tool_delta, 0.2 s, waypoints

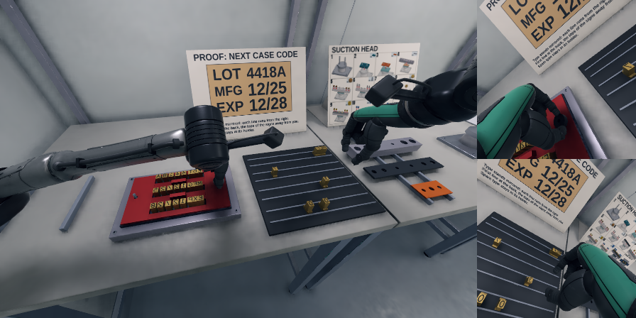R 254 246 299, 0 100 0, -5 0 100, 16, tips 15 25 124, 15 68 126, 7 44 74, -10 40 66, -21 39 60. L -46 323 288, 0 100 0, 21 0 -98, 10, tips 14 -30 124, 15 -64 125, 7 -45 62, -10 -43 56, -22 -42 50. Base. Camera 373, 1 67 74, 100 -1 0

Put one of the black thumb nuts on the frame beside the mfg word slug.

R500500500500500500499t500500500i500500500m500499500l499500499 L500500504500500500490t501484495i503516495m500500500r500500500l500500500
